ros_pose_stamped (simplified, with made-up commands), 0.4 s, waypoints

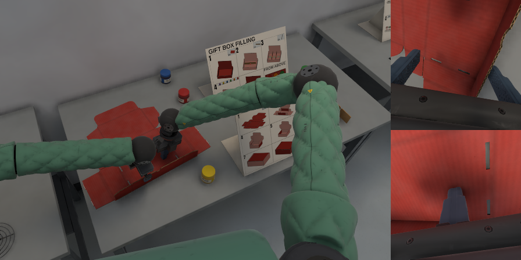R 728 -160 15, -5 20 -98, 27 -94 -21, 0. L 674 -50 86, 34 8 -94, -91 -22 -35, 110. Base. Camera 66 -16 1076, 56 -23 -80, -34 -94 4
right_pose: {position: {x: 0.7281, y: -0.1595, z: 0.0147}, orientation: {x: -0.985, y: -0.140, z: 0.012, w: 0.104}}
right_gripper: {position: 0.0000}
left_pose: {position: {x: 0.6743, y: -0.0495, z: 0.0857}, orientation: {x: -0.774, y: 0.608, z: -0.110, w: 0.137}}
left_gripper: {position: 0.1100}
base: {forward: 0.0000, left: 0.0000, turn_left: 0.000}

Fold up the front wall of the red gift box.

right_pose: {position: {x: 0.7235, y: -0.1608, z: -0.0056}, orientation: {x: -0.985, y: -0.140, z: 0.018, w: 0.102}}
left_pose: {position: {x: 0.6683, y: -0.0526, z: 0.0837}, orientation: {x: -0.774, y: 0.609, z: -0.110, w: 0.137}}
base: {forward: 0.0000, left: 0.0003, turn_left: 0.000}
